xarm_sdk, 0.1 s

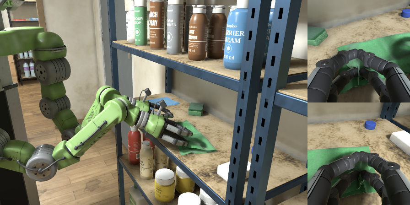R 689 93 44, 87 28 -40, 35 -93 11, 0, tips 18 -3 147, 18 6 149, -18 10 148, -18 -6 149. L 592 219 47, 84 37 -40, 36 -93 -12, 0, tips 18 2 147, 18 -7 148, -18 -7 149, -18 8 148. Camera 818 -678 452, -28 90 -34, 95 30 0
right.set_servo_cartesian([689.5, 92.9, 44.0, 164.1, -65.2, 35.2])
right.set_gripper_position(0)
right.move_thumb(18.4, -2.7, 147.1)
right.move_index(18.4, 6.2, 148.8)
right.move_middle(-18.4, 9.6, 148.3)
right.move_ring(-18.4, -6.0, 148.5)
left.set_servo_cartesian([592.2, 218.9, 46.6, -163.7, -65.1, 6.1])
left.set_gripper_position(0)
left.move_thumb(18.4, 2.3, 147.0)
left.move_index(18.4, -6.7, 147.8)
left.move_middle(-18.4, -6.8, 148.6)
left.move_ring(-18.4, 8.4, 148.4)

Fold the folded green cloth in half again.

right.set_servo_cartesian([685.9, 90.9, 32.2, 168.8, -65.7, 30.0])
right.move_thumb(18.4, 26.7, 127.2)
right.move_index(18.4, -37.6, 116.0)
right.move_middle(-18.4, -33.2, 117.7)
right.move_ring(-18.4, 36.7, 115.8)
left.set_servo_cartesian([589.8, 216.3, 34.8, -168.5, -65.4, 11.4])
left.move_thumb(18.4, -26.3, 127.6)
left.move_index(18.4, 33.3, 118.0)
left.move_middle(-18.4, 36.9, 115.8)
left.move_ring(-18.4, -35.4, 116.6)
